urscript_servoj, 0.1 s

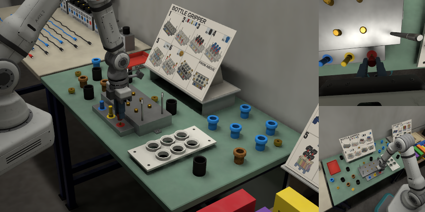R joints 16 40 126 -1 14 4, 457 -118 892, 0 0 -100, -33 -94 0, 21. Torso joints 613. Base. Camera -579 -1070 1731, 70 52 -50, 60 -80 1
servoj([0.2871, 0.7003, 2.1927, -0.0127, 0.2485, 0.0652])
rq_move(207)
set_torso([0.613])
set_base([0.000, 0.000, 0.0000])

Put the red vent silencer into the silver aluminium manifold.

servoj([0.2881, 0.7112, 2.1911, -0.0138, 0.2399, 0.0654])
rq_move(255)
set_base([0.000, 0.000, 0.0001])
